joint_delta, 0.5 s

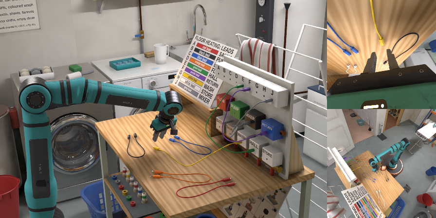R joints 18 -2 108 27 85 -120, 597 -63 66, -3 49 -87, -99 -12 -3, 29. Camera -379 -1627 932, 50 78 -37, 83 -56 -4

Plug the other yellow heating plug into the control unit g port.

R500510494493524488500
